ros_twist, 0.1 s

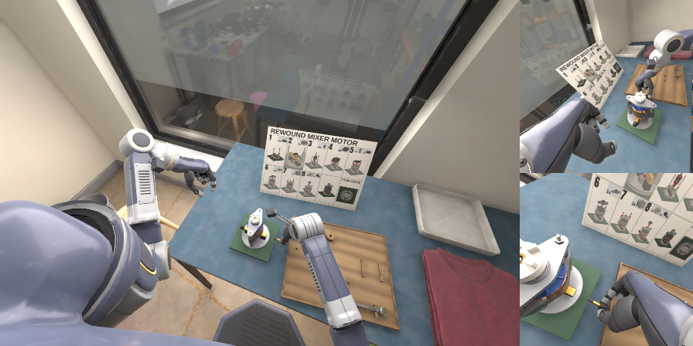R 381 37 55, -35 21 -92, 93 -5 -36, 3, tips 15 34 124, 16 58 126, 7 45 62, -10 43 56, -22 42 51. L 387 318 228, -23 -30 -93, -79 61 0, 13, tips 15 -27 125, 15 -66 126, 7 -43 74, -10 -41 66, -21 -39 60. Base. Camera 104 28 764, 60 22 -77, 34 -94 0

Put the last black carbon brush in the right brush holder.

right_twist: {linear: {x: -0.007, y: 0.050, z: -0.004}, angular: {x: -0.06, y: 0.07, z: 0.04}}
right_gripper: {position: 0.000}
right_thumb: {thumb_x: 0.000, thumb_y: 0.000, thumb_z: 0.000}
right_index: {index_x: 0.000, index_y: 0.000, index_z: 0.000}
right_middle: {middle_x: 0.000, middle_y: 0.000, middle_z: 0.000}
right_ring: {ring_x: 0.000, ring_y: 0.000, ring_z: 0.000}
right_little: {little_x: 0.000, little_y: 0.000, little_z: 0.000}
left_twist: {linear: {x: -0.012, y: 0.055, z: 0.005}, angular: {x: 0.09, y: -0.03, z: -0.14}}
left_gripper: {position: 0.013}
left_thumb: {thumb_x: 0.000, thumb_y: 0.000, thumb_z: 0.000}
left_index: {index_x: 0.000, index_y: 0.000, index_z: 0.000}
left_middle: {middle_x: 0.000, middle_y: 0.000, middle_z: 0.000}
left_ring: {ring_x: 0.000, ring_y: 0.000, ring_z: 0.000}
left_little: {little_x: 0.000, little_y: 0.000, little_z: 0.000}
cmd_vel: {linear: {x: 0.000, y: 0.000}, angular: {z: 0.00}}
